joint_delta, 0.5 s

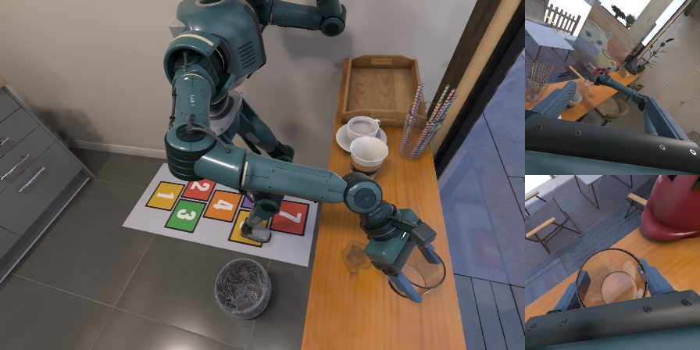R joints 102 69 -117 78 -121 40 56, 606 -564 74, 66 -32 -68, -44 -90 0, 78. L joints 74 6 -19 135 -117 92 58, 319 -24 437, 43 -89 -14, -80 -45 41, 110. Torso joints 378. Camera 423 -778 597, -26 59 -77, 96 26 -13

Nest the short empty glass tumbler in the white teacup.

R596527565543582620362490 L500500500501500500500500
